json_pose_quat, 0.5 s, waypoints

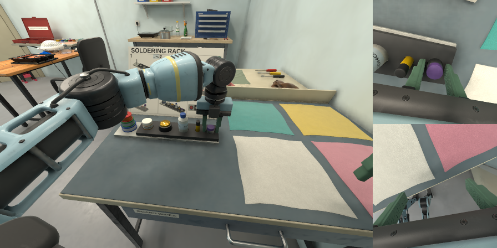R 505 -304 925, 0 0 -100, 0 -100 0, 110. L 645 81 840, 0 0 -100, 22 -97 0, 36. Base. Head 20 38. Camera 240 30 1168, 74 27 -61, 34 -94 0
{"right": {"position": [0.505, -0.304, 0.925], "rotation": [0.000, 1.000, 0.000, 0.000], "gripper": 0.110}, "left": {"position": [0.645, 0.081, 0.840], "rotation": [0.001, 0.994, 0.112, -0.001], "gripper": 0.036}, "base": [0.000, 0.000, 0.000], "head": [0.350, 0.659]}

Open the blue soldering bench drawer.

{"left": {"position": [0.645, 0.081, 0.859], "rotation": [0.002, 0.994, 0.112, -0.001], "gripper": 0.035}, "head": [0.351, 0.661]}
